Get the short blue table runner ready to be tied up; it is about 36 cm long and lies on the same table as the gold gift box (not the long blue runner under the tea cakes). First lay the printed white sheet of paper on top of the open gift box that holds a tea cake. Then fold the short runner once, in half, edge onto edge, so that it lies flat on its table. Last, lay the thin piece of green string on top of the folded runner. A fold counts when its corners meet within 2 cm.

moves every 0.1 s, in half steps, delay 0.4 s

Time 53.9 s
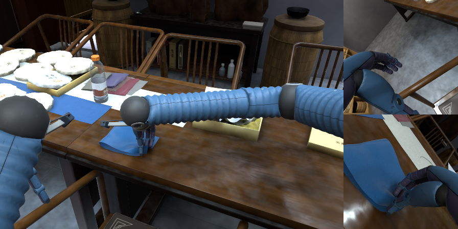C534 R476664440499600499515501599025t515524645i522563641m506564642r489561637e596614437 L419622358500600500592500460116t515527639i523389642m506389642r489389637e441615233

hold
R501496498497500501500
R502496497492500502500
R501490498490502501500t500499500
R501474498496504500500
R495456504500508500500
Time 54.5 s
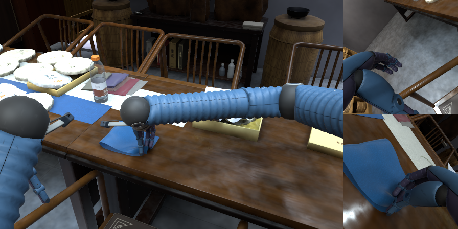C534 R476664440499600499515501599024t515523645i523562642m506561641r489557637e596614437 L419622358500600500592500460116t515527639i523389642m506389642r489389637e441615233

R480442513503512499500
R464444524504514498500
R448458534504516498500t500496500i500503501m500503501r500508500
R440474540504516498500t500493500i500507501m500507501r500511500e423496487
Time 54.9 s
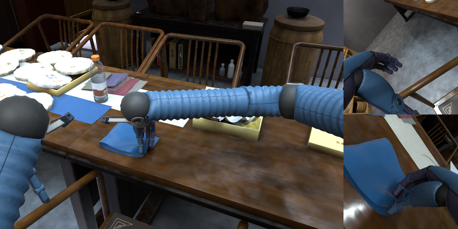C534 R476662440499600494517506598024t515522645i523562642m506561642r489557637e596614437 L419622358500600500592500460116t515527639i523389642m506389642r489389637e441615233

R456484529503510499500t500490499i500510500m500510500r500514500
Rt500491499i500508500m500509500r500510500
hold
R504496498502500501500
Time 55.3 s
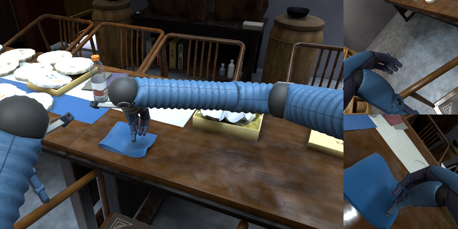C534 R469652446499600496527504596026t515521645i523562642m506562642r489559637e586613436 L419622358500600500592500460116t515527639i523389642m506389642r489389637e441615233

R501496498
hold
R499496497
R488496504t500496500i500503500m500503500r500503500
